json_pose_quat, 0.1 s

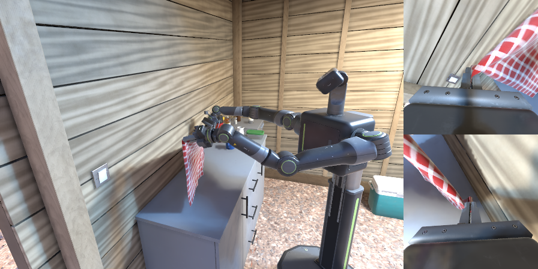R 471 -759 254, 65 8 -75, 34 -92 19, 3. L 763 -212 447, 66 -71 -24, -52 -21 -83, 2. Camera 1047 769 830, -33 -88 -34, -93 37 -6
{"right": {"position": [0.471, -0.759, 0.254], "rotation": [0.030, 0.915, 0.200, 0.349], "gripper": 0.003}, "left": {"position": [0.763, -0.212, 0.447], "rotation": [0.062, -0.478, 0.627, -0.612], "gripper": 0.002}}

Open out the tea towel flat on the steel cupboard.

{"right": {"position": [0.468, -0.764, 0.237], "rotation": [0.033, 0.916, 0.202, 0.345], "gripper": 0.006}, "left": {"position": [0.769, -0.221, 0.442], "rotation": [0.074, -0.476, 0.621, -0.619], "gripper": 0.000}}
